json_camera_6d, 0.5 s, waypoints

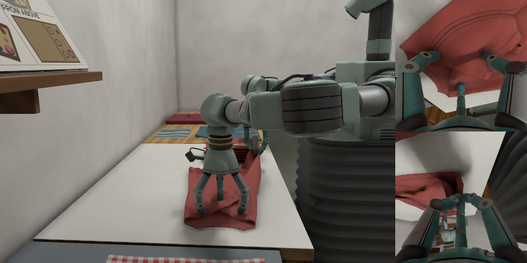R 200 65 1148, -1 95 -30, 73 -19 -65, 0, tips 0 -6 148, 7 5 148, -8 4 148. L 59 185 854, 2 98 19, 2 -19 98, 90, tips 0 53 147, 46 -26 147, -46 -26 147. Base. Camera 368, -2 -98 -20
{"right": {"position": [0.200, 0.065, 1.148], "rotation": [0.678, 0.224, 0.700, 0.735, -0.195, -0.650], "gripper": 0.000, "thumb": [0.000, -0.006, 0.148], "index": [0.007, 0.005, 0.148], "middle": [-0.008, 0.004, 0.148]}, "left": {"position": [0.059, 0.185, 0.854], "rotation": [-0.999, 0.016, 0.027, 0.024, -0.195, 0.981], "gripper": 0.090, "thumb": [0.000, 0.053, 0.147], "index": [0.046, -0.026, 0.147], "middle": [-0.046, -0.026, 0.147]}, "base": [0.000, 0.000, 0.000]}

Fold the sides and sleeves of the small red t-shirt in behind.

{"right": {"position": [0.198, 0.064, 1.150], "rotation": [0.707, 0.214, 0.674, 0.707, -0.187, -0.682], "gripper": 0.031, "thumb": [0.000, 0.019, 0.131], "index": [-0.024, -0.014, 0.122], "middle": [0.022, -0.013, 0.123]}, "left": {"position": [0.059, 0.181, 0.854], "rotation": [-1.000, 0.017, 0.027, 0.023, -0.192, 0.981], "gripper": 0.087, "thumb": [0.000, 0.049, 0.147], "index": [0.042, -0.024, 0.147], "middle": [-0.042, -0.025, 0.147]}, "base": [0.000, 0.000, 0.000]}
